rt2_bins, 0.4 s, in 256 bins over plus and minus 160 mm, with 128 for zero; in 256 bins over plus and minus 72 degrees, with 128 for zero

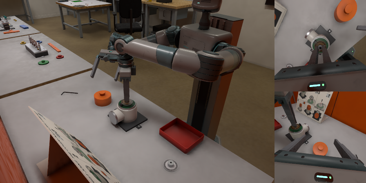R 680 -81 158, 60 58 -55, 69 -72 0, 128. L 649 123 133, 0 0 -100, -50 -87 0, 16. Base. Camera 1019 852 665, -43 -73 -52, -86 51 0

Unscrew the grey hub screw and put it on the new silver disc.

0 128 128 128 128 128 128 0 128 128 128 128 128 44 223 128 128 128
